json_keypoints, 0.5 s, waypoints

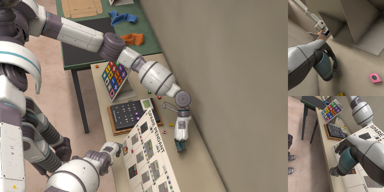R 310 -294 877, 4 5 -100, 58 81 6, 70, tips 21 13 153, 30 103 155, 6 104 155. L 673 -253 796, 10 -23 -97, 36 92 -18, 3, tips 24 -40 133, 27 -73 135, 9 -54 83. Base. Camera 275 -1005 2094, 17 65 -74, 97 -24 1
{"right": {"points": [305.7, -299.7, 996.7, 284.1, -330.1, 874.1, 336.1, -257.0, 879.7], "thumb": [21.3, 13.1, 153.3], "index": [29.8, 103.3, 154.9], "middle": [5.8, 103.6, 154.5]}, "left": {"points": [660.7, -224.7, 911.6, 677.0, -242.4, 793.5, 668.9, -263.1, 797.6], "thumb": [23.8, -40.2, 133.0], "index": [26.9, -72.5, 134.8], "middle": [8.7, -53.9, 83.1]}, "base": [0.0, 0.0, 0.000]}

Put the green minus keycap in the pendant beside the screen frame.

{"right": {"points": [305.6, -299.3, 997.2, 284.0, -329.9, 874.6, 335.9, -256.7, 880.2], "thumb": [21.4, 12.8, 153.3], "index": [29.8, 103.5, 154.9], "middle": [5.8, 103.5, 154.5]}, "left": {"points": [632.3, -195.9, 954.8, 656.9, -199.0, 837.0, 655.2, -218.9, 838.9], "thumb": [25.1, -49.5, 128.8], "index": [28.0, -64.6, 131.0], "middle": [8.8, -54.8, 79.5]}, "base": [-0.1, 0.1, 0.000]}
